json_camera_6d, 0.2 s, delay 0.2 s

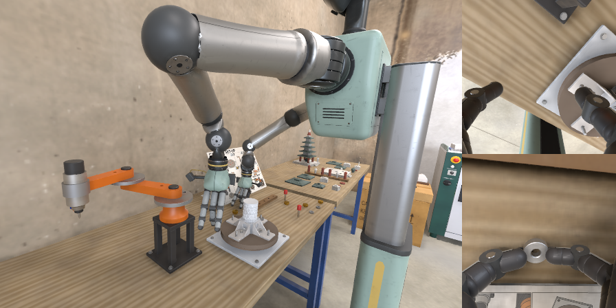R 72 266 1223, -8 99 12, -48 6 -87, 16, tips 0 -20 129, 23 89 140, 0 14 129, -23 95 136. L -45 186 687, -4 98 19, 14 -18 97, 74, tips 0 47 145, 23 -101 131, 0 -45 146, -23 -101 131. Base. Camera 496, 4 -98 -19
{"right": {"position": [0.072, 0.266, 1.223], "rotation": [0.871, 0.130, -0.475, -0.485, 0.061, -0.873], "gripper": 0.016, "thumb": [0.000, -0.020, 0.129], "index": [0.023, 0.089, 0.140], "middle": [0.000, 0.014, 0.129], "ring": [-0.023, 0.095, 0.136]}, "left": {"position": [-0.045, 0.186, 0.687], "rotation": [-0.989, -0.064, 0.133, 0.143, -0.185, 0.972], "gripper": 0.074, "thumb": [0.000, 0.047, 0.145], "index": [0.023, -0.101, 0.131], "middle": [0.000, -0.045, 0.146], "ring": [-0.023, -0.101, 0.131]}, "base": [0.000, 0.000, 0.000]}

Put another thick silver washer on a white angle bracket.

{"right": {"position": [0.073, 0.264, 1.223], "rotation": [0.870, 0.129, -0.475, -0.485, 0.061, -0.872], "gripper": 0.001, "thumb": [0.000, -0.007, 0.122], "index": [0.023, 0.089, 0.140], "middle": [0.000, -0.003, 0.121], "ring": [-0.023, 0.087, 0.141]}, "left": {"position": [-0.045, 0.186, 0.687], "rotation": [-0.989, -0.064, 0.133, 0.143, -0.185, 0.972], "gripper": 0.075, "thumb": [0.000, 0.047, 0.145], "index": [0.023, -0.104, 0.128], "middle": [0.000, -0.044, 0.146], "ring": [-0.023, -0.103, 0.129]}, "base": [0.000, 0.000, 0.000]}
